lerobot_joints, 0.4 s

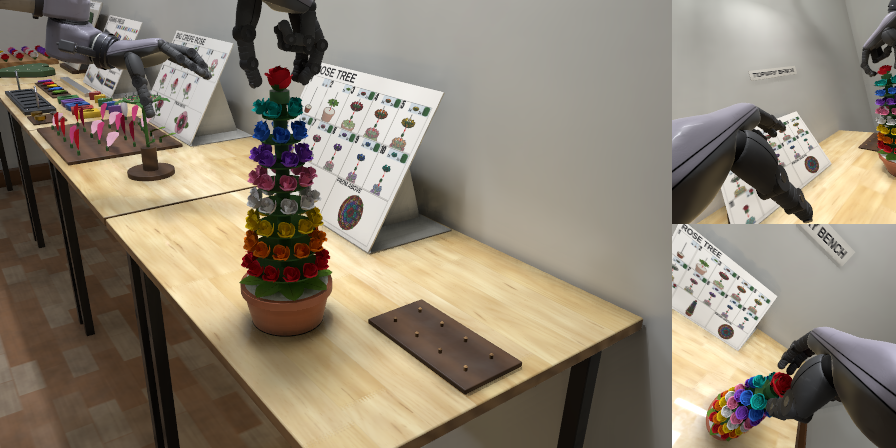R joints 0 15 102 11 -65 7, 488 -359 342, 0 -1 -100, 100 -6 0, 44, tips 15 17 125, 23 76 126, 5 77 126, -11 40 66, -27 37 59. L joints 2 -5 78 74 -41 -68, 496 34 257, 31 -59 -75, -76 32 -56, 96, tips 15 12 123, 26 -105 124, 5 -106 125, -16 -106 122, -40 -102 103. Torso joints 727. Base. Camera 118 -1032 468, 52 76 -39, 83 -56 0
{"right_j1.pos": 0.4, "right_j2.pos": 15.2, "right_j3.pos": 102.0, "right_j4.pos": 10.9, "right_j5.pos": -65.4, "right_j6.pos": 6.9, "right_grip.pos": 46, "right_thumb_x.pos": 15.0, "right_thumb_y.pos": 17.3, "right_thumb_z.pos": 124.7, "right_index_x.pos": 23.1, "right_index_y.pos": 75.9, "right_index_z.pos": 125.7, "right_middle_x.pos": 5.0, "right_middle_y.pos": 76.8, "right_middle_z.pos": 125.6, "right_ring_x.pos": -11.3, "right_ring_y.pos": 40.1, "right_ring_z.pos": 65.6, "right_little_x.pos": -27.0, "right_little_y.pos": 37.4, "right_little_z.pos": 59.2, "left_j1.pos": 1.5, "left_j2.pos": -5.4, "left_j3.pos": 77.6, "left_j4.pos": 74.2, "left_j5.pos": -41.1, "left_j6.pos": -68.1, "left_grip.pos": 100, "left_thumb_x.pos": 15.1, "left_thumb_y.pos": 12.0, "left_thumb_z.pos": 123.1, "left_index_x.pos": 25.9, "left_index_y.pos": -105.5, "left_index_z.pos": 124.4, "left_middle_x.pos": 5.0, "left_middle_y.pos": -106.2, "left_middle_z.pos": 125.3, "left_ring_x.pos": -16.1, "left_ring_y.pos": -106.3, "left_ring_z.pos": 121.7, "left_little_x.pos": -39.7, "left_little_y.pos": -102.1, "left_little_z.pos": 103.2, "t1.pos": 726.9, "forward.pos": 0.0, "left.pos": 0.0, "turn_left.pos": 0.0}

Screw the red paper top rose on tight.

{"right_j1.pos": 2.7, "right_j2.pos": 24.7, "right_j3.pos": 99.8, "right_j4.pos": 39.3, "right_j5.pos": -67.6, "right_j6.pos": -23.5, "right_grip.pos": 46, "right_thumb_x.pos": 14.9, "right_thumb_y.pos": 16.6, "right_thumb_z.pos": 124.7, "right_index_x.pos": 23.4, "right_index_y.pos": 76.1, "right_index_z.pos": 125.7, "right_middle_x.pos": 5.0, "right_middle_y.pos": 76.8, "right_middle_z.pos": 125.6, "right_ring_x.pos": -11.5, "right_ring_y.pos": 40.1, "right_ring_z.pos": 65.7, "right_little_x.pos": -27.2, "right_little_y.pos": 37.2, "right_little_z.pos": 59.1, "left_j1.pos": 1.5, "left_j2.pos": -5.4, "left_j3.pos": 77.6, "left_j4.pos": 74.2, "left_j5.pos": -41.0, "left_j6.pos": -68.1, "left_grip.pos": 100, "left_thumb_x.pos": 15.0, "left_thumb_y.pos": 11.9, "left_thumb_z.pos": 123.1, "left_index_x.pos": 25.9, "left_index_y.pos": -105.4, "left_index_z.pos": 124.4, "left_middle_x.pos": 5.0, "left_middle_y.pos": -106.2, "left_middle_z.pos": 125.3, "left_ring_x.pos": -16.1, "left_ring_y.pos": -106.3, "left_ring_z.pos": 121.7, "left_little_x.pos": -39.7, "left_little_y.pos": -102.0, "left_little_z.pos": 103.2, "t1.pos": 726.9, "forward.pos": 0.0, "left.pos": 0.0, "turn_left.pos": 0.0}
